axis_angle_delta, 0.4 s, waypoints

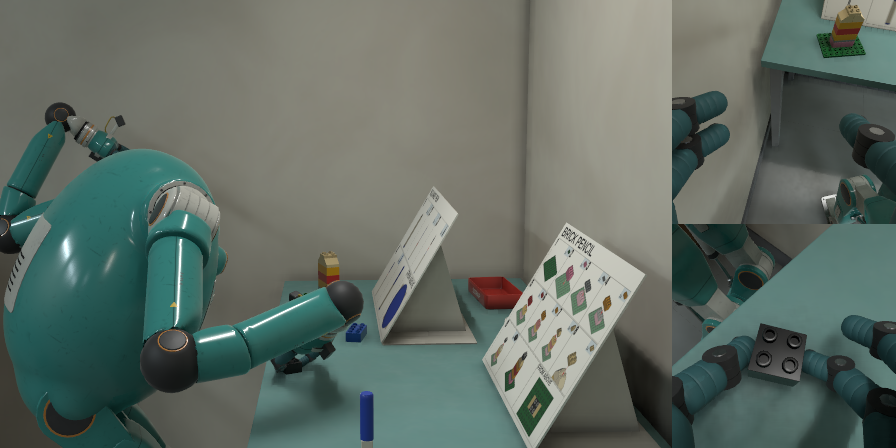R 240 -278 21, -14 76 -64, 92 33 20, 39, tips 0 -26 146, 12 44 146, -12 16 146. L 87 410 305, 80 -15 -58, -18 -98 0, 72, tips 0 45 145, 12 -44 147, -12 -44 147. Base. Camera -225 -1792 548, 34 93 -17, 94 -34 -1

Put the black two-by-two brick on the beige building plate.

right position: 0.4 0.5 1.7; rotation: -0.41 -0.68 -0.61 0.6; gripper: 2.3; thumb: 0.0 1.3 -0.3; index: 0.0 0.0 0.1; middle: 0.0 -1.3 -0.4
left position: 0.0 0.0 0.0; gripper: 7.2; thumb: 0.0 0.0 0.0; index: 0.0 0.0 0.0; middle: 0.0 0.0 0.0
base: 0.0 0.0 0.0
